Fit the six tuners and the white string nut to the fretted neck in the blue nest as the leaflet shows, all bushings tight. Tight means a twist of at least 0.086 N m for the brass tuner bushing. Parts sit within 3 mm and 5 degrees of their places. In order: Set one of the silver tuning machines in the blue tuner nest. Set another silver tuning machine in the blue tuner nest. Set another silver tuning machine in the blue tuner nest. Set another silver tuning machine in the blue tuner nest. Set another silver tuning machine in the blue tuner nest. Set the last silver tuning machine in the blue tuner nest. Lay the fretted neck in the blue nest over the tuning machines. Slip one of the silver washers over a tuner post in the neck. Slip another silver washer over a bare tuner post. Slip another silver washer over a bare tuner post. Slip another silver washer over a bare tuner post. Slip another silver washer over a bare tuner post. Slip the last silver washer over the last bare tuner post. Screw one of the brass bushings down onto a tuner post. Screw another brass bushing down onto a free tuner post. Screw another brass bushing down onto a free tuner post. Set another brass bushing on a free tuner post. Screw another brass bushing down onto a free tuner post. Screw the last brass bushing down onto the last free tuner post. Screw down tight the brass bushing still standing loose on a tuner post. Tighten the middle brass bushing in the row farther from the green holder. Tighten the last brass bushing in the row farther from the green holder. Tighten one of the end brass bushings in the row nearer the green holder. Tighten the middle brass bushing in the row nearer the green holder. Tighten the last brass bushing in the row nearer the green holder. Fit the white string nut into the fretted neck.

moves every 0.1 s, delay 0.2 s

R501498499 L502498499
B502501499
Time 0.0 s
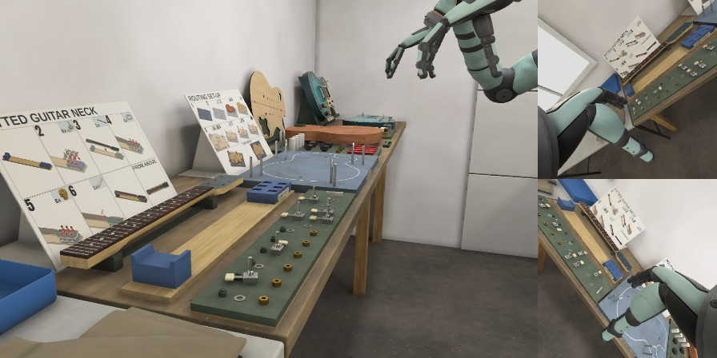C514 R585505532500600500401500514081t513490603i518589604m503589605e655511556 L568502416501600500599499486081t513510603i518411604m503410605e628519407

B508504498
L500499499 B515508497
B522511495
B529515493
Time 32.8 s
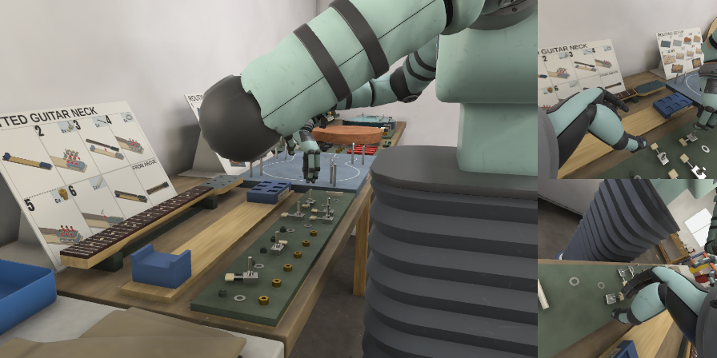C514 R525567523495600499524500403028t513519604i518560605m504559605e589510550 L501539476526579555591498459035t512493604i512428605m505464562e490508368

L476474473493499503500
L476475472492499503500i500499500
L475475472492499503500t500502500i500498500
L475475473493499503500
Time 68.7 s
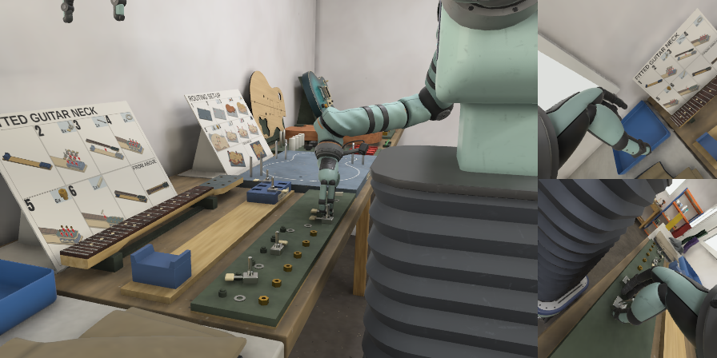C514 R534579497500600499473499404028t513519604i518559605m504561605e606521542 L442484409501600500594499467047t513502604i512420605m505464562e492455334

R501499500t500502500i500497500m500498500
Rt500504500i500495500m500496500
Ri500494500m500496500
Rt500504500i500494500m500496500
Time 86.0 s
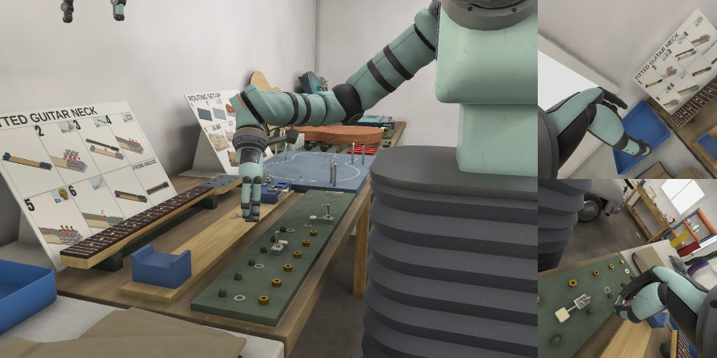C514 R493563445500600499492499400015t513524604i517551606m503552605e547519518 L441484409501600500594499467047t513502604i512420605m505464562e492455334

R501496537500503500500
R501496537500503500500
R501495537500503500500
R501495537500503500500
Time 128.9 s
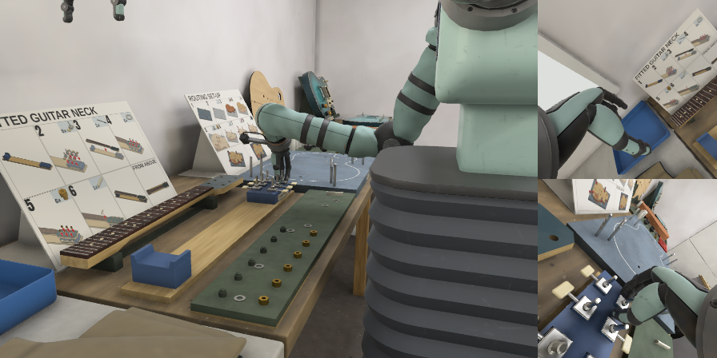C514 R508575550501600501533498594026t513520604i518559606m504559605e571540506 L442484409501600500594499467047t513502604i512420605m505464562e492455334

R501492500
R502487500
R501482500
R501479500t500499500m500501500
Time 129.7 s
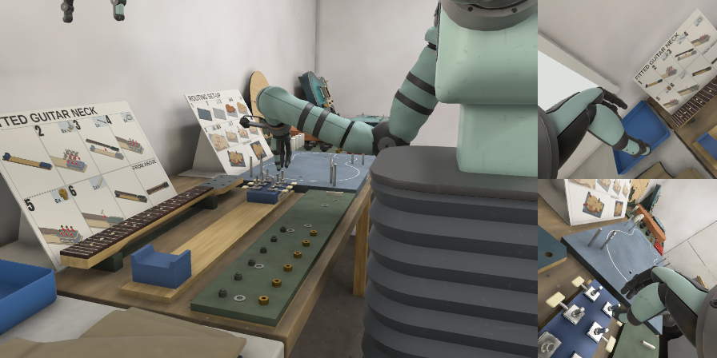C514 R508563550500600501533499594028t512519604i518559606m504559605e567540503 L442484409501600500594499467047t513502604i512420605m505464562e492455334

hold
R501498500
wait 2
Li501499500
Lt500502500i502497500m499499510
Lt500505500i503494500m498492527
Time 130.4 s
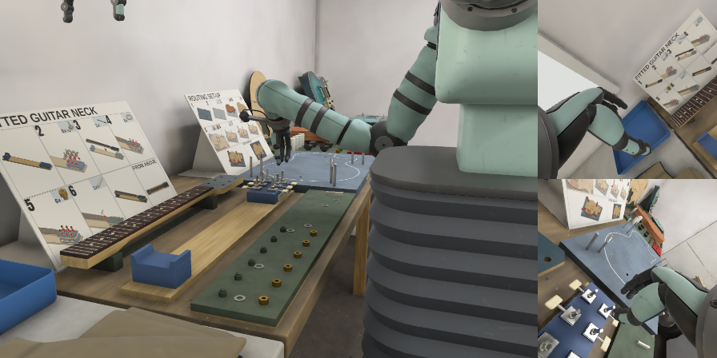C514 R508561550501600501533498594028t512519604i518559606m504560605e566539502 L442484409501600500594499467048t513502604i513419605m505464563e492455334

Lt500508499i504493499m498468540
Lt500507499i504494499m499450532
Lm500454516
Lm501476502
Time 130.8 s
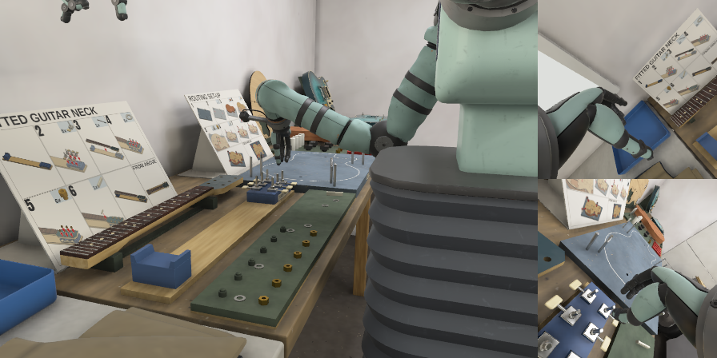C514 R508561550501600501533498594028t512519604i518559606m504560605e566539502 L442484409501600500594499467071t513509604i517413605m503438603e492455334

Lm500490500
Lm500496500
R500499499500499500500i500501499 L501500501
R498499498500497500500 L501503503
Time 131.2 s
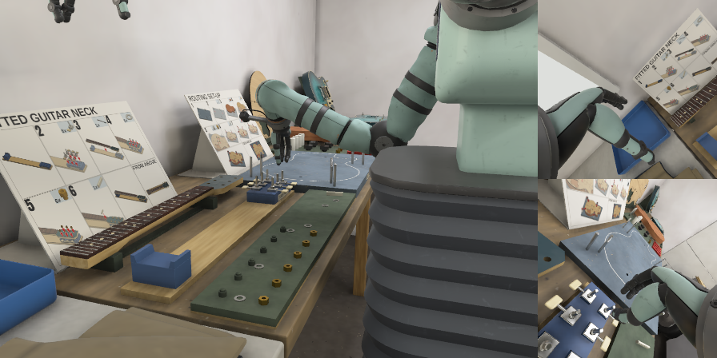C514 R508561550501600501533498594028t512519604i518559606m504560605e566539502 L442484409501600500594499467081t513511603i518411604m504411605e492455334

R494499496500494500500t500499500i500502500m500502500e502499507 L500507506t500499500i500501500m500501500
R489498492500491500500 L499513509m500501500
R485498489500487500500t500497500i500503500m500503500 L499518513t500496501i500503501m500502500
R482498487499484500500 L498522515t500499500i500501500m500501500
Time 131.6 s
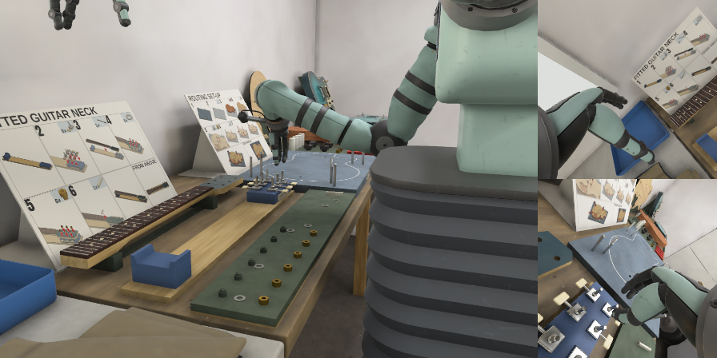C514 R505561548501600502525498597030t512519604i518561605m504561605e567539504 L441488411501600500594499467081t513510603i518412604m504411605e491457335

R481498486499483501500t500497500i500503500m500502500 L498525516m500501500
R481498485499483501500 L498525517
R481498485499483500500t500497500i500503500m500503500e498494513 L498525517t500500501i500500501m500501500
R480497485500483500500 L498525516m500501500
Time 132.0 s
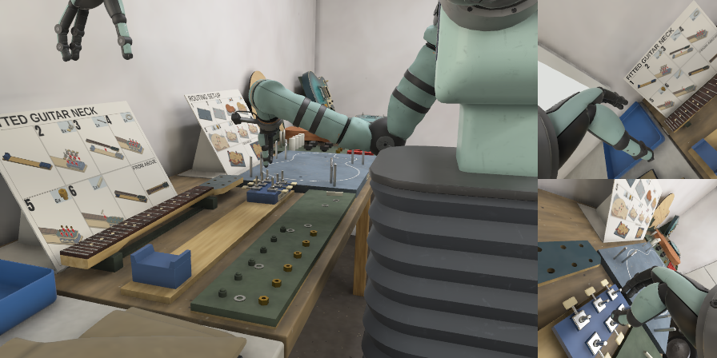C514 R496561542501600501499499600035t512516604i518564605m504563605e567538507 L439499419501600500594499467081t513508603i518413604m504412605e487463341

R480497486500483501500t500497500i500503500m500503500 L498525516t500498501i500501501m500502500
R480498486499483501500 L499525516
R480497486499483501500t500497500i500503500m500503500 L499525516i500503501m500501500
R480496485499482501500 L498524516t500494501i500506501m500502500
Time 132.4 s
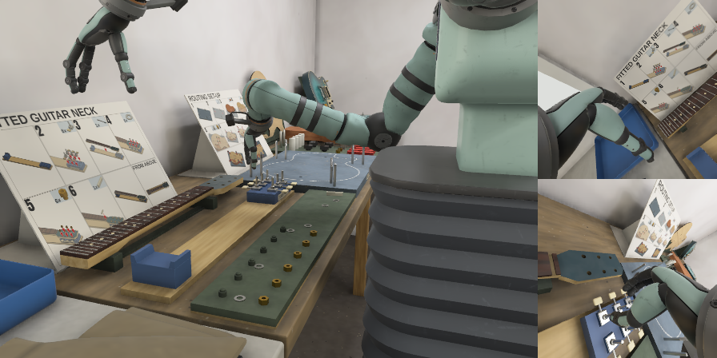C514 R486560535501600502473499596041t512513604i518566605m504566605e565535512 L438511426501600499594499467081t513507604i518413605m504414605e484469347

R480497485499482500500t501497500i500503500m500503500 L498524516t500499500i500501500m500501500
R480497485499483500500 L498524517t500494501i500501500m500502500
R480498485499483501500t500497500i500502500m500503500e491489512 L497524517t500501499i500499499
R480497486499483501500 L497524516
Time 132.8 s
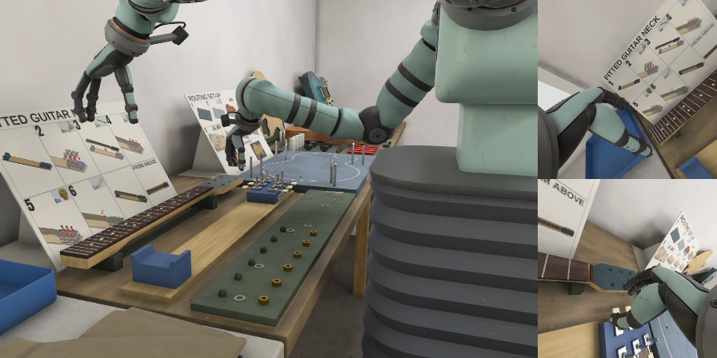C514 R477560528501600501448500586047t513510604i518569605m504569605e561531516 L436523433501600499594499467075t513504605i518417606m504415605e482477354

R480497486499482501500t500496500i500503500m500503500 L498524516t500501500
R480497485499482501500 L499524516t500501500m500501500
R480496485499483501500t500497500i500503500m500503500 L498524516i500501500m500502500
R479496485499483501500 L498525516t500499500
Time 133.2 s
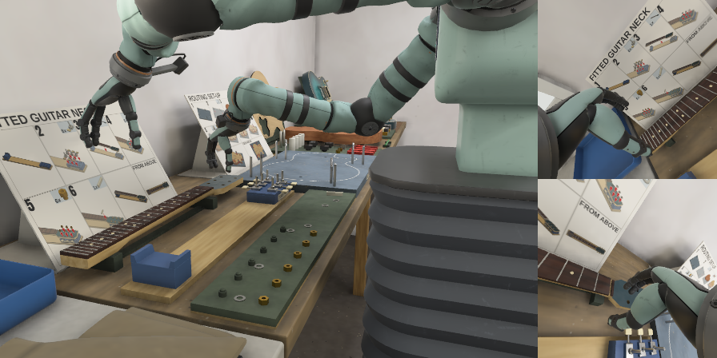C514 R467560522500600501427500569053t513507604i518572605m504572605e557527520 L435534441501600499594498467075t513504605i518417605m504416605e482484362

R479497485499483501500t500497500i500503500m500503500 L498525516i500502500m500501500
R480497486500483501500 L498525516t500493501i500505501m500502500
R482498487500484501500t500497500i499503500m500502500 L498524514t499500500i500501500m500501500
R484500488499487501500 L499523512t500495501i500504501m500502500e503510518
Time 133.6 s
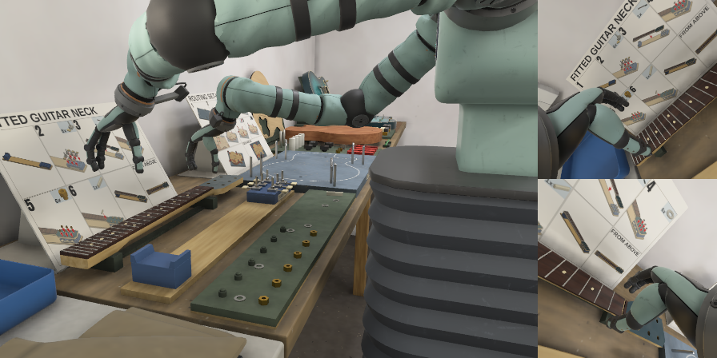C514 R457559515500600500412500547058t513504604i518575605m504575605e551522520 L433546448502600499594498467071t513502605i518419605m504418605e482491371

R489503491499490501500 L499522509t500502499i500498500m500501500
R494507494500494500500 L500521505
R498509497500497500500 L501520502
R500510498 L501519499
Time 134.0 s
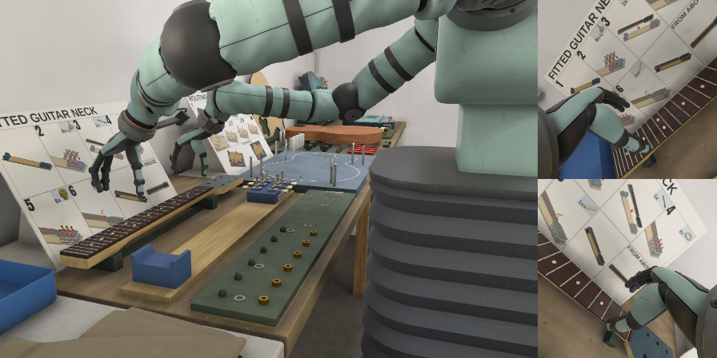C514 R452562511500600500406500533061t512502604i517577605m504576605e547519519 L432557453501600499594499467068t513501605i518420606m504419605e484496377

R501510499 L501518499
R501509500 L501516499
R501507500 L502512500
R501504499 L501507500
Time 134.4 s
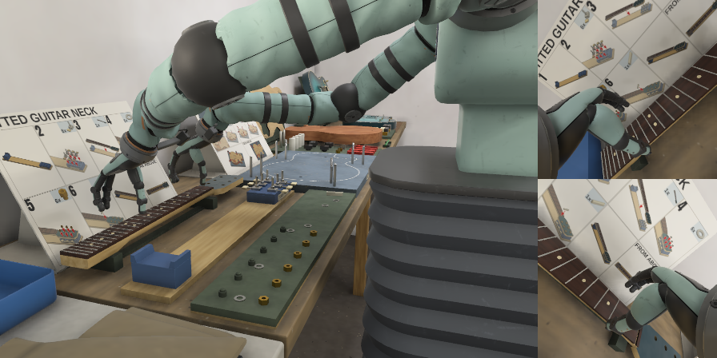C514 R451567511500600500405500532061t512502604i517577605m504576605e547520518 L432566453501600500594499467070t513502604i518419606m504419605e486500380

L501503499
hold
hold
hold
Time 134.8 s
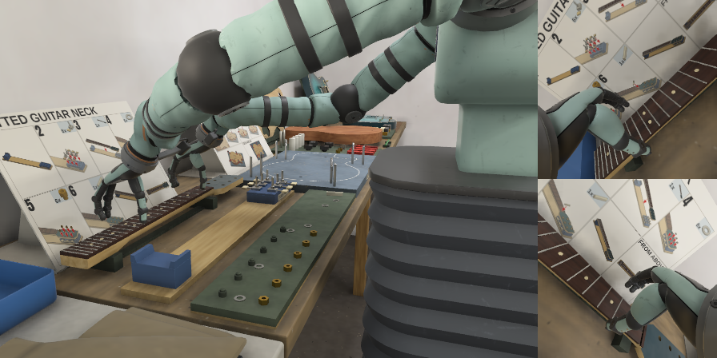C514 R451568511500600500405500532061t512502604i517577605m504576605e547520518 L432569453501600500594499467070t513502604i518419606m504419605e487501380

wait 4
R501499499 L501499500i500501500
R501500499t500501500i500499500 L501501500t500499500m500501500
R501502500 L501503500t500495501
R502504500i500498500m500499500 L501504500t500498500m500502500
R502506499t500501500 L501505499t500496500i500501500m500501500
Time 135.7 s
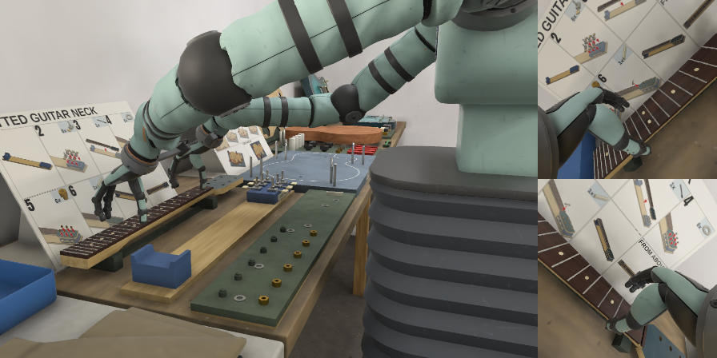C514 R451569511500600500405500532061t512503604i517576605m504576605e547520517 L432570453501600500594499467068t513501604i518420606m504420605e487502381

R501507500t500502500i500498500m500498500 L501506499t500491500i500505500m500503500
R501506500 L501506499t500499500i500502500m500502500
R501504499m499500500 L501505499t500495500i500502500m500503500
R501503499m500499500 L501503500t500504500i500499500m500501500
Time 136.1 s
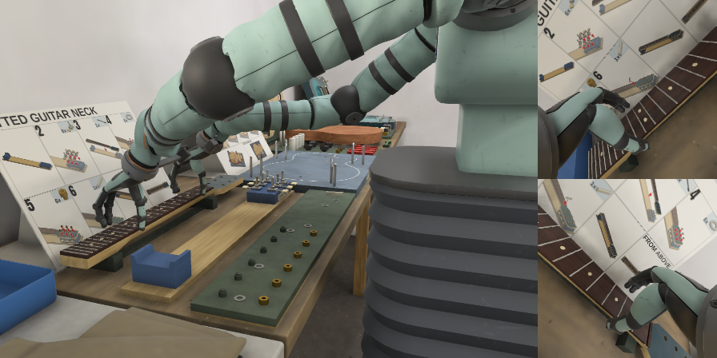C514 R451573511500600500405500532058t513504604i517574605m504575605e547521516 L432573453501600500594499467059t513494605i518423606m504422605e488503382

R501501500 L501501500
Lm500499500
hold
Rt500504500i501497500m500497500 Lt500498500i500501500m500503500
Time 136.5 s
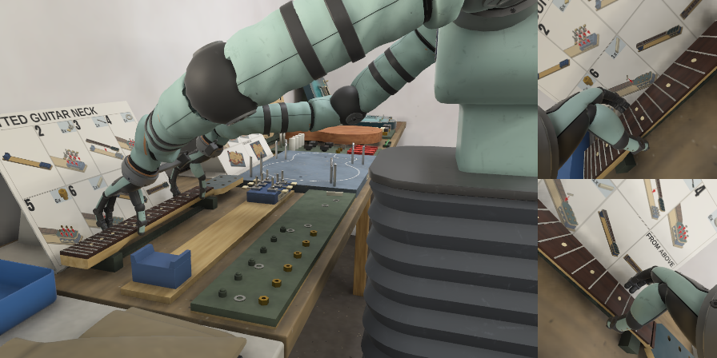C514 R451574511500600500405500532057t513505604i517574605m504574605e547521516 L432574453501600500594499467062t513498605i518423606m504423605e488504383

Rt500506500i501495500m500495500 Lt500496500i500503500m500505500
Rt500506500i500495500m500495500
Rt500505500i500495500m500495500 Lt500496500i500503500m500505500
Rt500505500i500495500m500495500 Lt500497500i500503500m500505500
Rt500499500i500495500m500495500 Lt500497500m500502500
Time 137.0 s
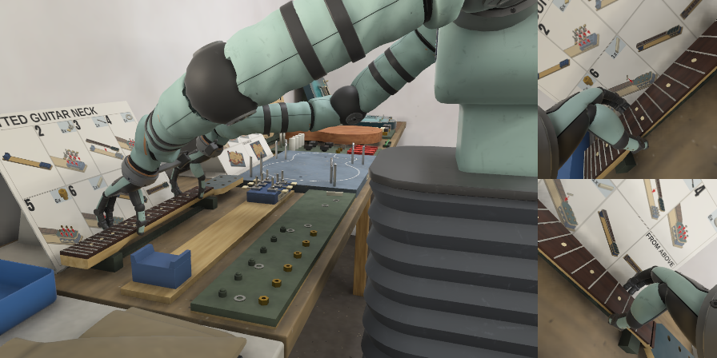C514 R451574511500600500405500532046t513510604i518569605m504569605e547521516 L432574453501600500594499467055t513494605i518425606m504428605e488504383

Rt500499500i500495500m500495500 Lt500497500i500503500m500499500
Rt500505500i500498500m500499500 Lt500496500i500503500
R502499499t501516498i500493499m500497499 Lt500501500
Rt502525495i499488497m500495498 Li500503500
Rt502526495i499485497m500492498 Lt500496500i500501500m500502500
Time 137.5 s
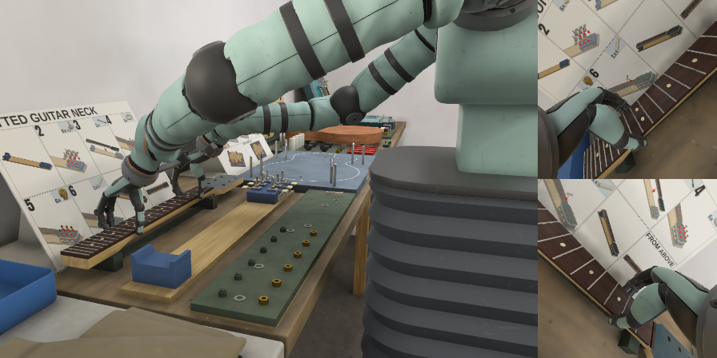C514 R451574511500600500405500532042t513511604i518565605m504566605e547521516 L432574453501600500594499467051t513492605i518429606m504428605e488504383

Rt502526494i499483497m500490498 Lt501486498i500508499m500505499
Rt502525494 Lt501477496i500514498m500508498
Lt501476496i500515498m500508499
Lt501475495i499517498m500510499
Lm500510499
Li499517497
Lt502475495
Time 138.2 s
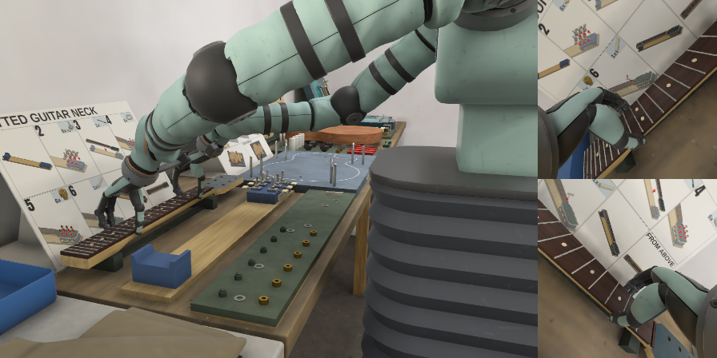C514 R451574511499600500405500532040t513513604i517565605m503565605e547521516 L432574453501600500594499467047t513490605i517431605m504430605e488504383

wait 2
R501498500
R501497500 L502496499
R501495500 L502494499
R501493499 L501493499
R501490499 L501491499
R501489500e498495504 L502490499
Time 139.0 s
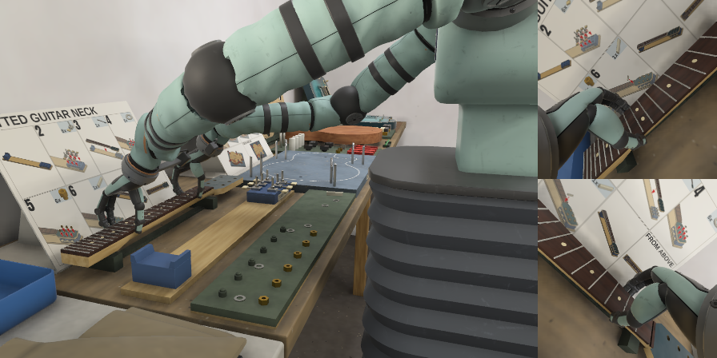C514 R451573511500600500405500532040t513513604i517565606m503565605e547521516 L432573453501600500594499467047t513490605i517431605m504430605e488504382

R502490500 L501491500
R502490499 L501492500
R501492499 L501493499
R501494499
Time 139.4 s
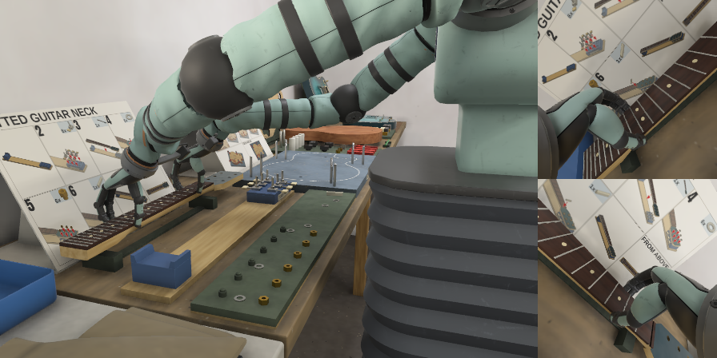C514 R451570511499600500405500532040t513513604i517565606m503565605e547520518 L431570453501600500594499467047t513490605i517431605m504430605e487502381

hold
hold
hold
R502496500 L502496499
R502495500 L503495499
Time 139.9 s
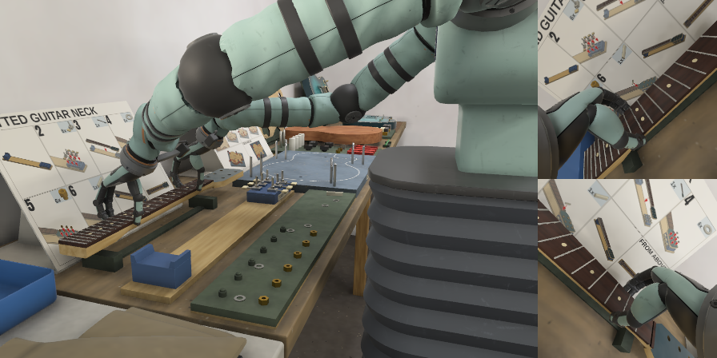C514 R451569511500600500405500532040t513513604i517565606m503565605e547520518 L431570453501600500594499467047t513490605i517431605m504430605e487502381

R503493499 L504494499
R504491499 L504492498
R505489498 L504489498e497494497
R506487498 L505487498e497493496
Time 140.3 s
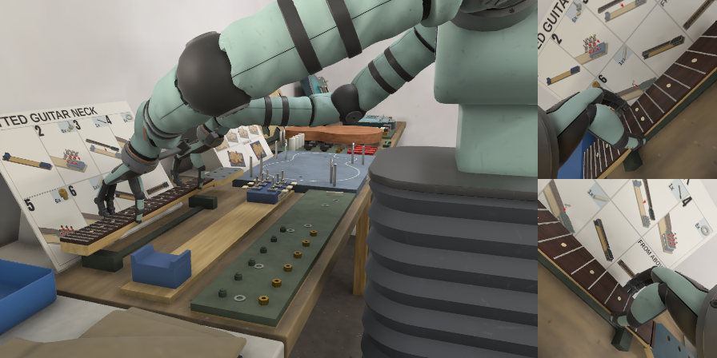C514 R452567511499600500405500532040t513513604i517565606m503565605e548520519 L432568453501600500594499467047t513490605i517431605m504430605e487502380

R506485498 L507486497e497494494
R507485497 L508485497e498494493
R509486496 L509486496e498496493
R510487496 L510488496e498496492
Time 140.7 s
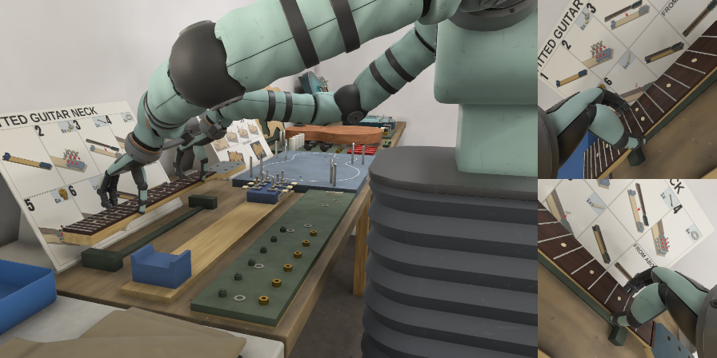C514 R454562510499600500405499532040t513513604i517565606m503565605e550520520 L435563452501600500594499467047t513490605i517431605m504430605e485499376

R512489496 L512490496t501474495e499498492
R514491495 L514492495e500499491
R516493494 L516494494e501500490
R518496493 L518496494e501501490
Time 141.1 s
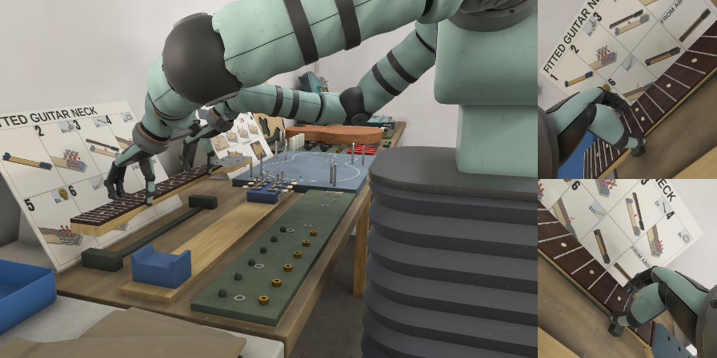C514 R459558508499600500405499532040t513513604i517565606m503565605e553522522 L439559450501600500594499467047t513490605i517431605m504430605e485498372

R519497493 L519497493e501501490
R519497493500500500500 L519498493501500500500e502502490
R519497493 L518498493e502502490
R519498492 L519498493
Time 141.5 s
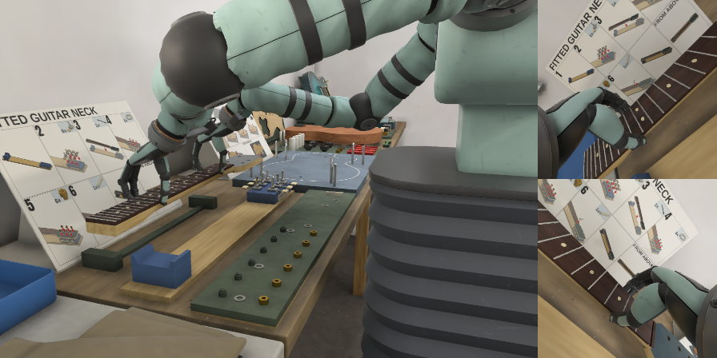C514 R467558505499600500405499532040t513513604i517565606m503565605e559526523 L447558447500600501594500467047t513490605i517431605m504430605e485498367

R519498492 L520498493
R519497493 L519498493
R519497493t501525494i500484496 L519499493
R518498493 L518498493
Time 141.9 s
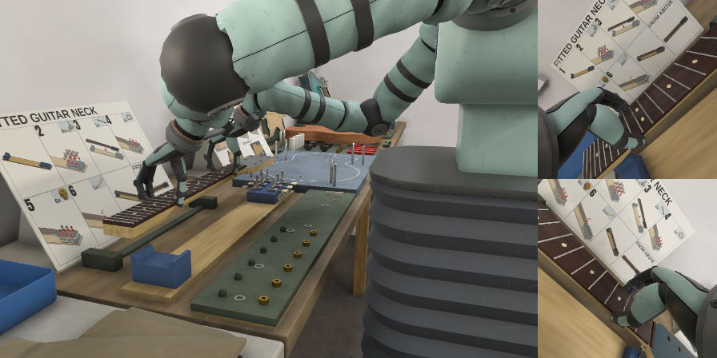C514 R475557502499600500405499532040t513513604i517565606m503565605e565529523 L455558444500600501594500467047t512490605i517431605m504430605e486500362

R516499494 L516499494
R513499495 L514500495
R510501497 L511501497
R508502498 L508502498
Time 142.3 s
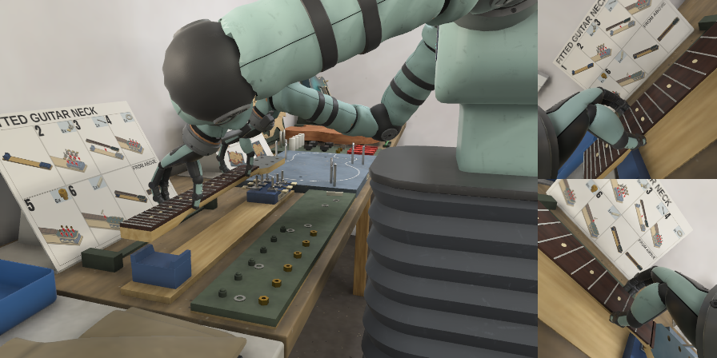C514 R482558500499600500405499532040t512513604i518565605m503565605e570532523 L462559442500600501594500467047t512490605i517431605m504430605e488501359

R505502498 L505502498
R503502499 L503502499
R502501499 L502502499
R502500499 L502501499
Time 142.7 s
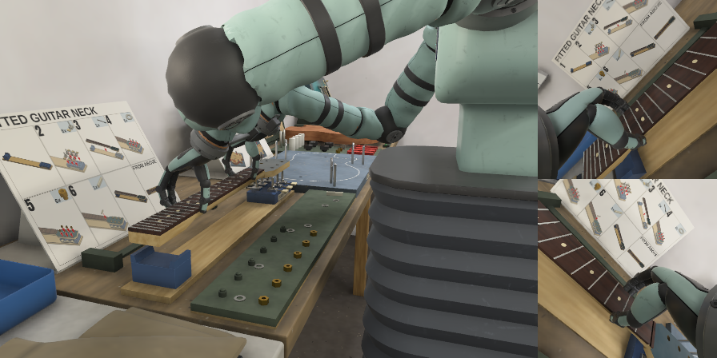C514 R484560499499600500405499532040t512513604i518565605m503565605e572533523 L464560441501600501594500467047t513490605i517431605m504430605e488503358

R501500499 L502500500
L501499500
hold
hold
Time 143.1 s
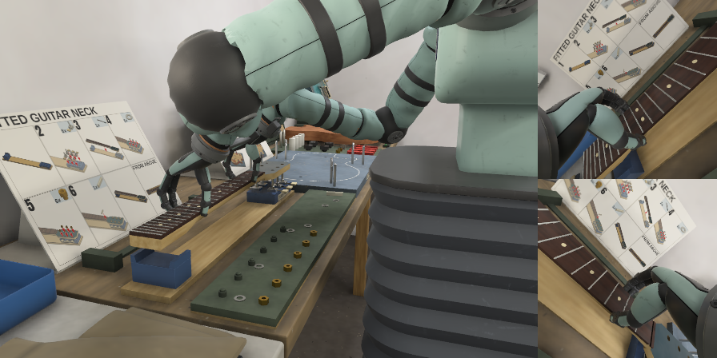C514 R484561499499600500405499532040t512513604i518565605m503565605e573533523 L464562441501600501594499467047t512490605i517431605m504430605e489503359

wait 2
L501499500
hold
R501498499 L500499499
R501499499501500500500 L500500499500501500500
R501499499 L500500499
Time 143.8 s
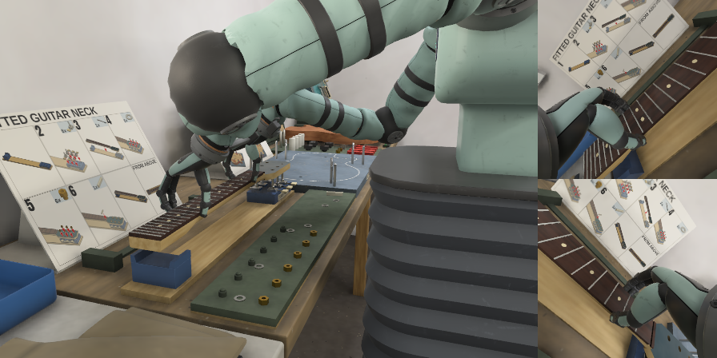C514 R484561499499600500405499532040t512513604i518565605m503565605e573533523 L464562441501600501594499467047t512490605i517431605m504430605e489503359

R501499499 L500500499
R501501500 L501501500
R501502500 L501502500
R501502500 L501502500
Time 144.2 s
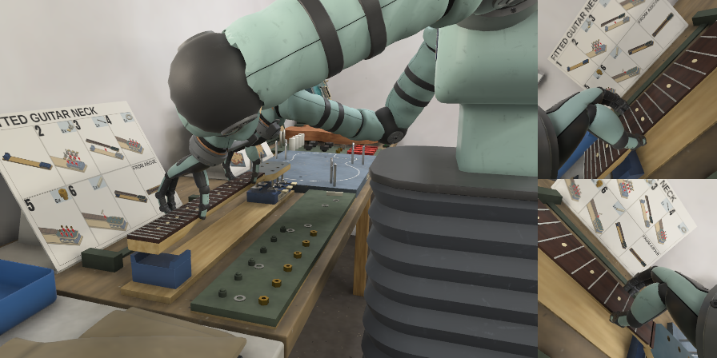C514 R484562499499600501405499532040t512513604i518565605m503565605e573533522 L464563441501600500594499466047t513490605i517431605m504430605e489504359

R501501500 L501502500e499499501
R501501499 L501502499e499499501
R502501499 L501502499e500500501
R502501499 L501501499
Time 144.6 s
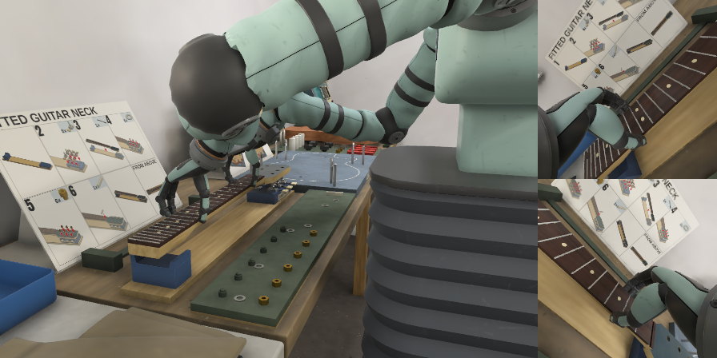C514 R484564499499600501405499532040t512513604i518565605m503565605e573534522 L464565441501600500594499466047t513490605i517431605m504430605e489504359

R501500500 L501500500
R501499500 L501500499
L501499499
hold
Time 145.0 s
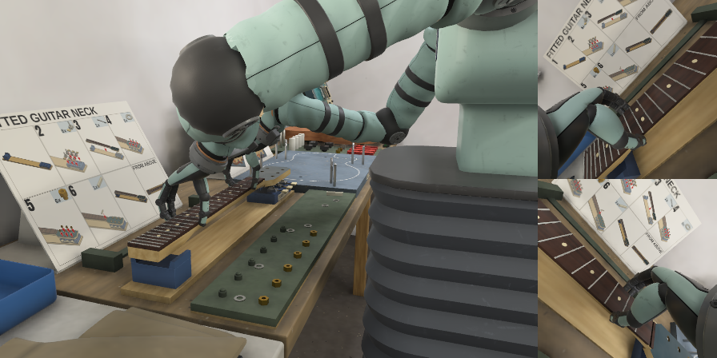C514 R484565499499600501405499532040t512513604i518565605m503565605e573534522 L464566441501600501594499466047t513490605i517431605m504430605e489504359

hold
R501498500
R501499500 L501499500
L502500500
R502500499 L502501499
R502501499 L501501499
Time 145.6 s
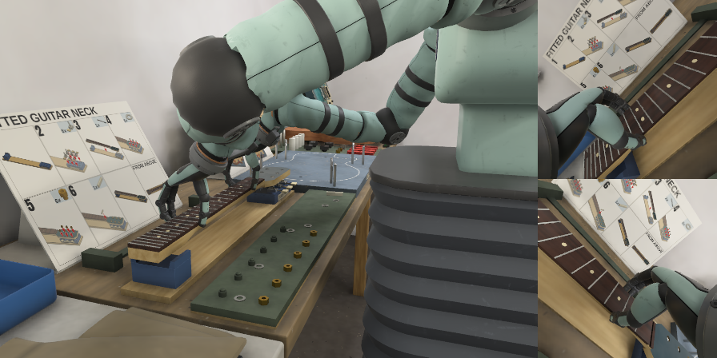C514 R484565499499600501405499532040t512513604i518565605m503565605e573534522 L464567441501600500594499466047t513490605i517431605m504430605e489505359

R501501500 L501501499
R501501500 L502501500
R501501500 L502502500
R501500499 L501501499
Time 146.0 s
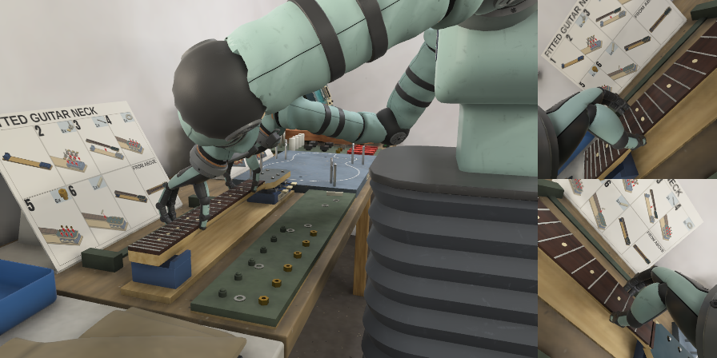C514 R484567499499600501405499532040t512513604i518565605m503565605e574534522 L464568441501600500594499466047t513490605i517431605m504430605e490505359

R501500499 L501500499
R501500499 L501500499
R501500500 L501500500
R501500500 L501500500
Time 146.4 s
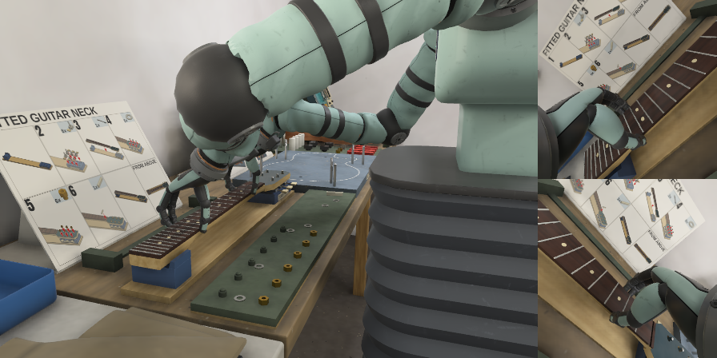C514 R484568499499600501405499532040t512513604i518565605m503565605e574534522 L464569441501600500594499466047t513490605i517431605m504430605e490506359

R501500500 L502500500
L501500500
R501499499e499498503 L501500499
hold
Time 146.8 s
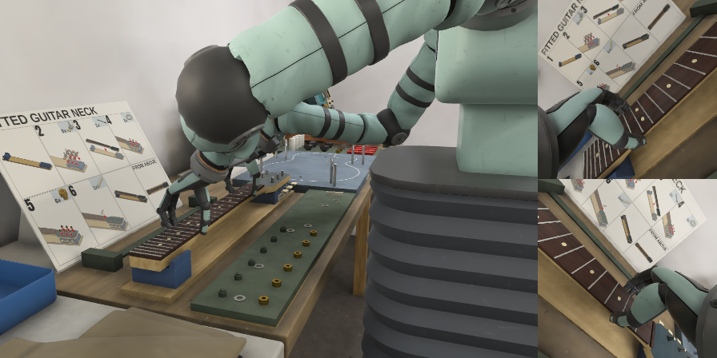C514 R484569499499600501405499532040t512513604i518565605m503565605e574534522 L464570441501600500594499466047t513490605i517431605m504431605e490506360

R501499500
hold
hold
L501500500
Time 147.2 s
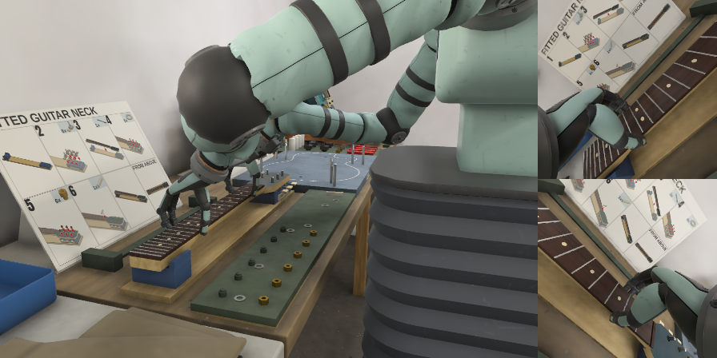C514 R484569499499600501405499532039t512513604i518565605m503565605e574534523 L464570441501600501594499466047t513490605i517431605m504431605e490506360

L501501500
hold
R501500499 L502501499
L502502499
R501501500t501519496i500488498m500493498 Lt501480497i500512499m500507499
Rt500507499i500496499m500498499 L501502500t500493500i500504500m500503500
Rt500499500i500501500m500501500 Lt500501500i500499500m500499500
Rt500499500i500501500m500501500 Lt500501500i500499500
R501500500t500498500i500501500m500502500 Lt500502500i500498500m500498500
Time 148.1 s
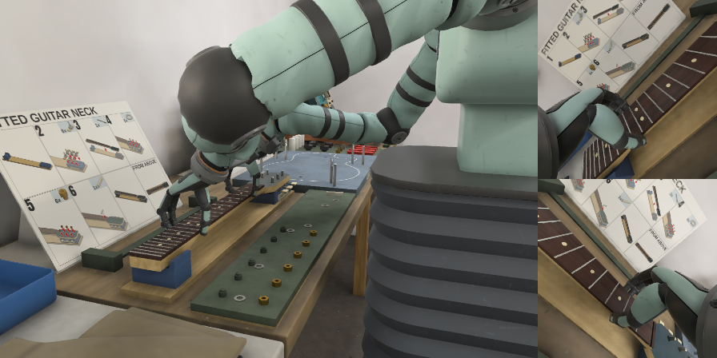C514 R484569499499600501405499532041t512512604i518566605m503566605e574534523 L464570441501600501594500466048t512491605i517431605m503430605e490507360

Rt500498500i500502500m500502500 Lt500502500i500498500m500498500
Rt500494500i500506500m500505500 Lt500506500i500495500m500494500
Rt500491500i500510500m500509500 Lt500508500i500492500m500492500
Rt500493500i500507500m500507500 Li500494500m500494500
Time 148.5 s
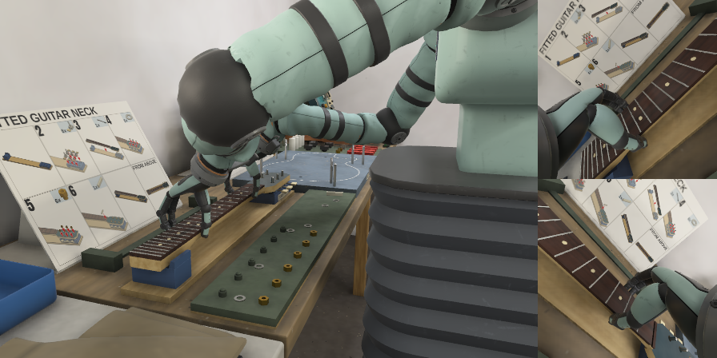C514 R484570499499600501405499532047t512509604i518569605m503569605e574534523 L464571441501600500594499466054t512494605i517427605m503427605e490507360

Rt501497500 L501499499t500503500
hold
hold
hold
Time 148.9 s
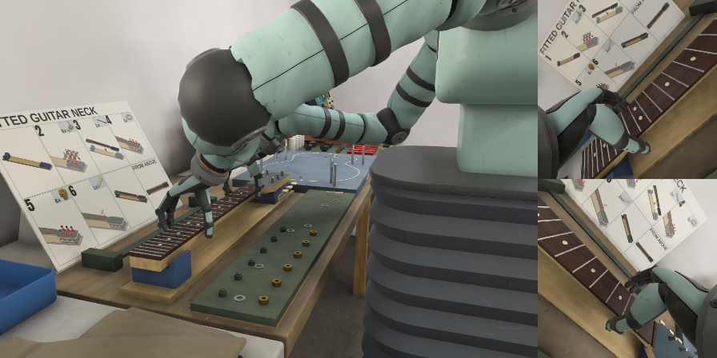C514 R484570499499600501405499532060t513503604i518576605m503575605e574534523 L464571441501600501594499466066t512500605i517422605m503421605e490507360

R501496499 L501496500
R501494499 L501493500
R501490500 L501489500
R501486500 L501484499
R502484500 L500479498
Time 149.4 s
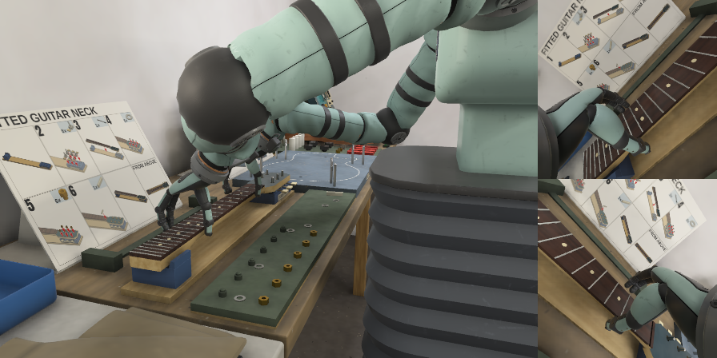C514 R484567499499600501405499532060t513503604i518576605m503575605e574534523 L464568441501600501594499466066t512500605i517422605m503421605e490506359

R503483500i500501500m500501500 L500476497
R507485502 L498472495e493483494
R511489503t500498500i500502500m500502500 L495469492e493479491
R515493505 L493466488
